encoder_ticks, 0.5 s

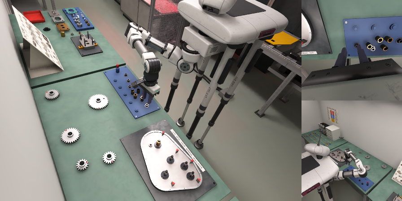R joints 55 104 -73 132 -69 92 -111, 565 85 89, 0 0 -100, 19 -98 0, 32. Torso joints 574. Base. Camera 1008 650 832, -44 -53 -72, -84 53 13
2670,3230,1214,3550,1265,3100,788,32,574,0,0,2048

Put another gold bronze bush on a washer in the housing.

2821,3162,1208,3626,1221,3126,649,32,574,0,0,2048
